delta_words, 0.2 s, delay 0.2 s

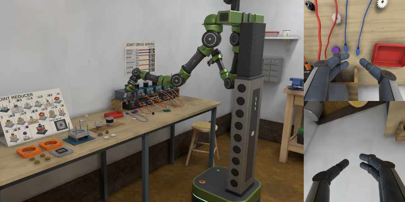R 593 272 2727, -23 59 77, -86 23 -44, 25, tips 0 -21 145, 12 20 146, -12 20 146. L -178 521 2110, -4 100 6, -77 1 -64, 24, tips 0 21 145, 12 -20 146, -12 -20 146. Base. Camera 1443, 0 24 97, 100 0 0

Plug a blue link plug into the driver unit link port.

R right 0 close 1t500500500i500500500m500500500 L left 16 down 23 near 7 tipnear 1t500500500i500500500m500500500 B500500500
